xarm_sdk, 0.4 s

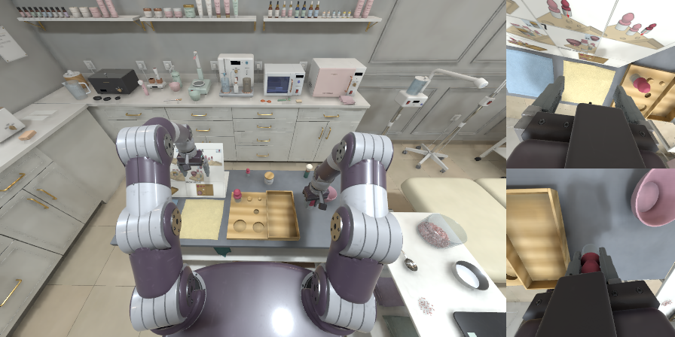R 433 -272 91, 1 -1 -100, 15 -99 2, 33. L 530 264 203, 0 0 -100, 0 -100 0, 94. Base. Head 0 48. Camera 23 0 803, 67 0 -75, 0 -100 0
right.set_servo_cartesian([433.3, -271.9, 91.1, 179.1, -0.2, 8.4])
right.set_gripper_position(294)
left.set_servo_cartesian([530.3, 264.1, 203.4, -180.0, 0.2, 0.0])
left.set_gripper_position(850)
base.move(0.0, 0.0, 0.0)
head.move(0.1, 48.1)

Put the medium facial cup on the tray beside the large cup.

right.set_servo_cartesian([457.0, -163.8, 89.1, 180.1, -0.3, 22.5])
right.set_gripper_position(205)
left.set_servo_cartesian([529.8, 264.6, 203.5, -180.0, 0.1, 0.0])
base.move(0.0, -0.1, 0.0)
